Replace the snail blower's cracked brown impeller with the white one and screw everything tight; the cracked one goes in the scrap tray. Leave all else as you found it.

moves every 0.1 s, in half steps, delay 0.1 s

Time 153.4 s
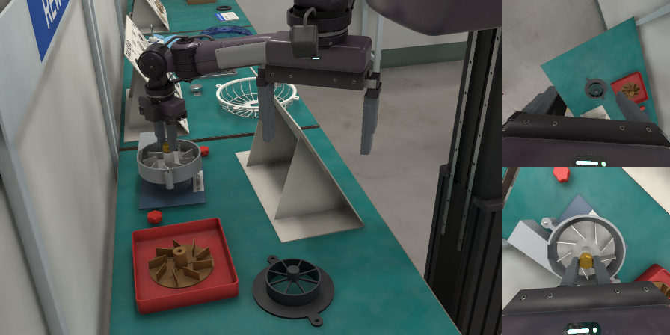C530 R443661548501600501568500427026e532594534 L517584402500600500406500534110e568499352

R502500493498604501500
R502500493498604501500
R502500493498604501500
R504500493498604501500
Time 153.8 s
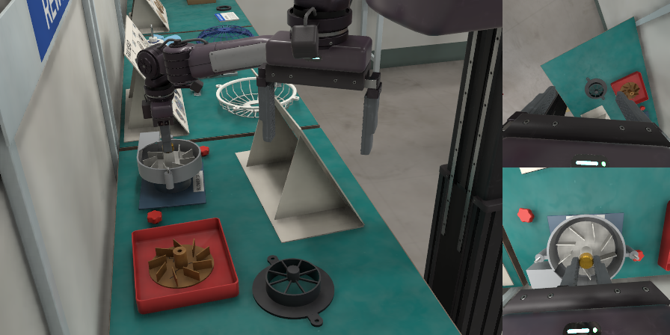C530 R443661548500600500497500400026e529593530 L517584402500600500406500534110e568499352

R504500493498604501500
R504500493500606500500
R504500493500606500500
R504498493498604501500
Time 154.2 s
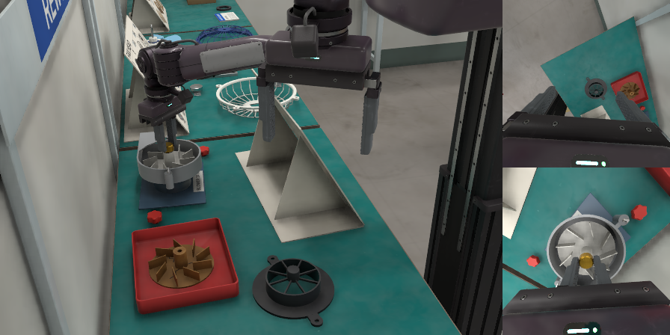C530 R443661549500600501434501425026e525591527 L517584402500600500406500534110e568499352

R503498491498604501500
R503500491498604501500
R502500491498604501500
R502500491498606501500
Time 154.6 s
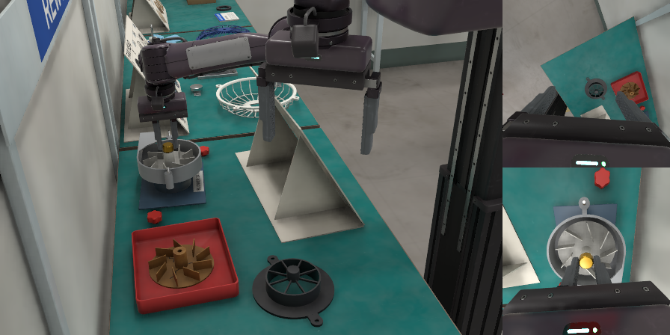C530 R443661549500600501400500493026e519588522 L517584402500600500406500534110e568499352

R502500491498604501500
R502500491498604501500
R500500494499604502500
R500500494499604502500
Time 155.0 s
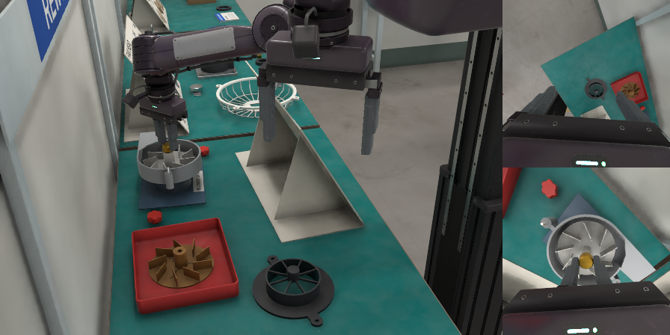C530 R443661549501600501432500573026e510581514 L517584402500600500406500534110e568499352

R500502494499604502500
R500502492498606501500
R498502492498598501515
R498502492498560501512
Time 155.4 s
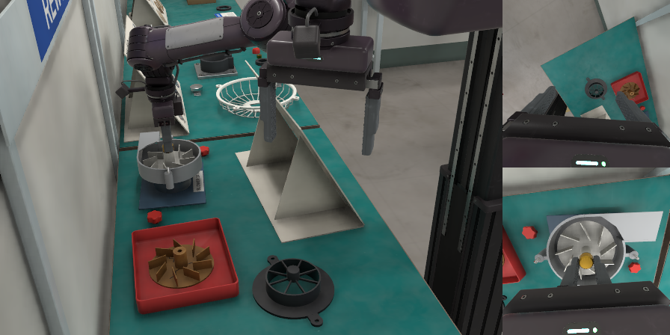C530 R444661549501600500502500600026e505575510 L517584402500600500406500534110e568499352

R498502494498522501500
hold
hold
R501500498501500502500
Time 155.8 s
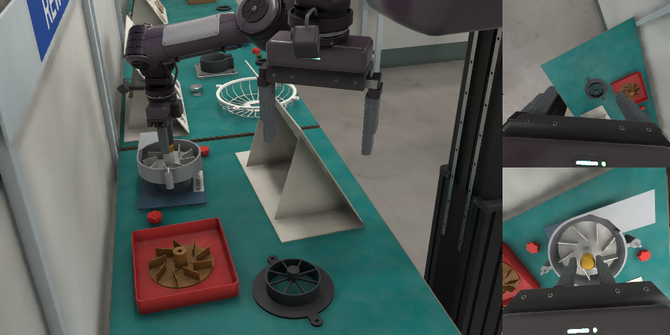C530 R443661547501600500511500599038e505575509 L517584402500600500406500534110e568499352

R502496501501492502500
R505496503500456500500
R503496503500418500500e514520519
R503500503500400500500
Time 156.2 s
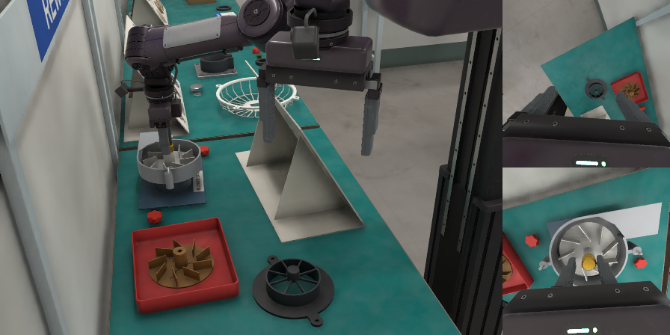C530 R443661547500600500479500598038e507577510 L517584402500600500406500534110e569499352

R502500501500398500500
R502500499498398501500
R502500501498398501500
R502500501500396500500
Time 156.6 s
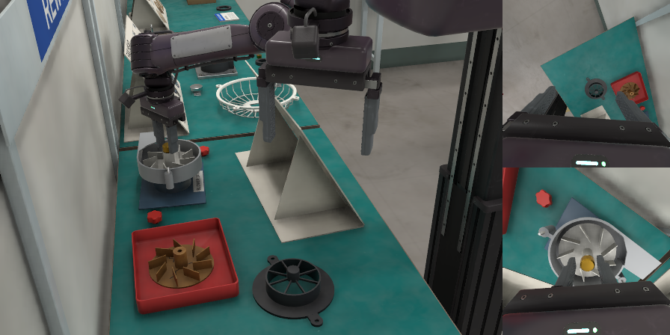C530 R443661548500600500416500554038e512582514 L517584402500600500406500534110e569499352

R504498501500396500500
R504498501498398501500e528524531
R502500501498398501500
R501500502500398500500
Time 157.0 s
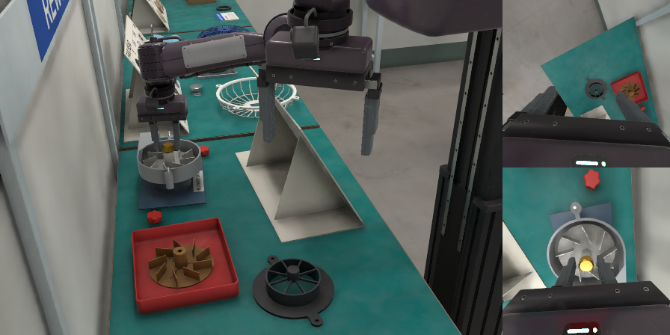C530 R443661548500600500401500488038e517586519 L517584402500600500406500534110e569499352

R500498500500398500500
R502498499498398501500
R502498501498398501500
R502498501499398502500
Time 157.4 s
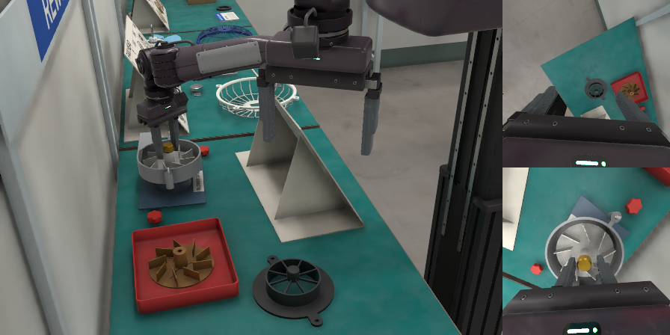C530 R443661547501600500446500416038e525591527 L517584402500600500406500534110e569499352

R502498501499398502500
R502498501500398500500
R502500501500398500500
R501500502498398501500
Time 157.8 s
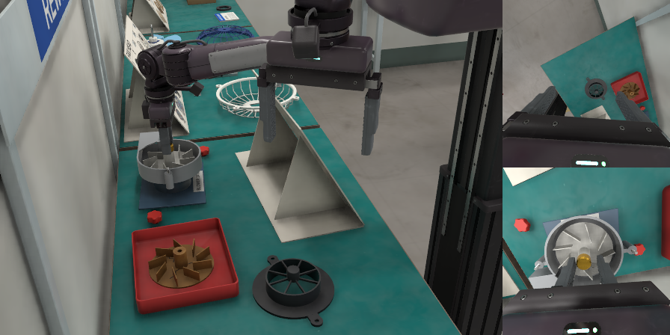C530 R443661547501600500522500402038e530593531 L517584402500600500406500534110e569499352

R501498502498400501500
R500498500501400502500
R502500499501398502500
R502500501498398501500
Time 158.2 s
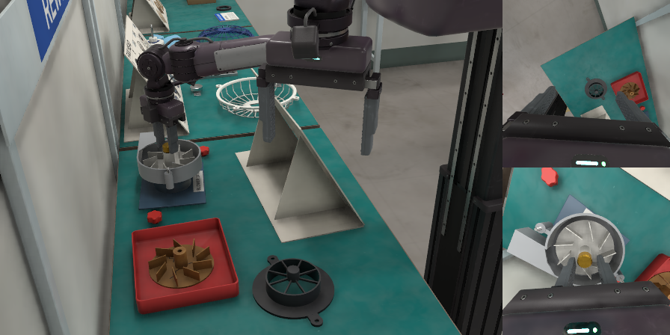C530 R443661547500600501584500446038e532594534 L517584402500600500406500534110e568499352

R502498501498398501500
R502498499500398500500
R502498501500398500500
R502498501498398501500
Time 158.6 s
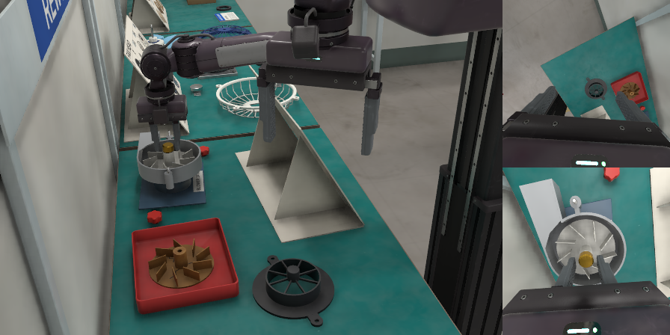C530 R443661547500600501598499522038e532593538 L517584402500600500406500534110e568499352

R502498499498398501500
R502498499500398500500e486492517
R502498499500398500500
R502498501498398501500
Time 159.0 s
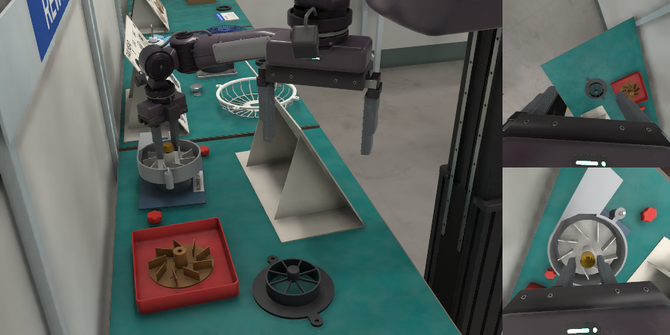C530 R443661547500600501554499584038e529592542 L517584402500600500406500534110e568499352

R502498501498406501500
R502498501500442500500
R500498500500480500500
R502498499
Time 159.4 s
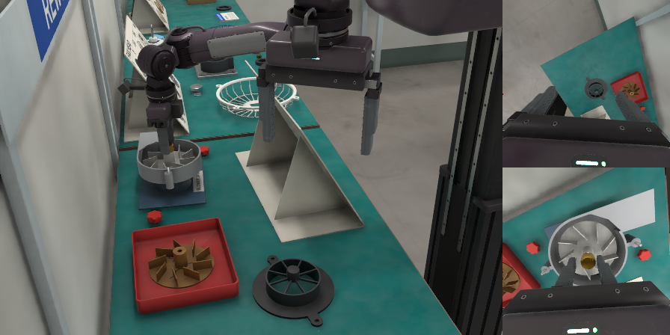C530 R443661548500600500510500599038e527590546 L517584402500600500406500534110e568499352

R502498499500502500462
hold
hold
hold
